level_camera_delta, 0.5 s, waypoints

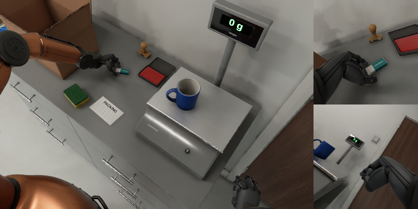R 228 671 201, 10 58 81, 33 -79 52, 0, tips 18 37 68, 15 40 105, 5 36 63, -8 33 56. L -173 842 746, 42 91 -8, -18 0 -98, 27, tips 13 -12 105, 13 -67 105, 5 -37 63, -8 -34 56. Camera 1705, 1 83 55, 100 -1 0

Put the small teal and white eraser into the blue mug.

R500500500t500500501i500500500m500500500r500500500 L500500500500500500489t500491500i500507500m500500500r500500500
